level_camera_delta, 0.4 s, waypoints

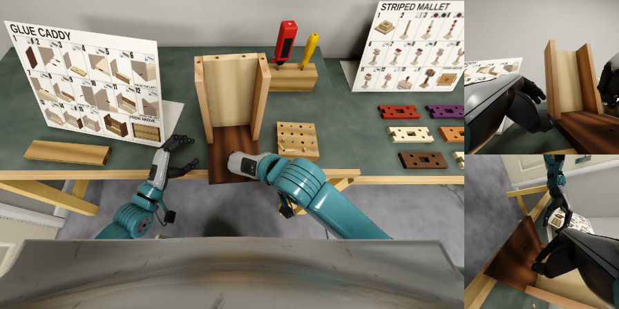R 36 498 253, 11 77 63, -99 1 17, 0, tips 16 36 125, 16 55 126, 6 44 68. L -114 503 275, 67 43 60, 21 67 -71, 44, tips 15 -18 124, 21 -76 126, 4 -77 125. Base. Head 0 62. Camera 1365, 0 88 47, 100 0 0

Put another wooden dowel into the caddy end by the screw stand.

R474505494500500500501t501505499i501494498m500500500 L500500500500500500501t500500500i500500500m500500499 B500500500
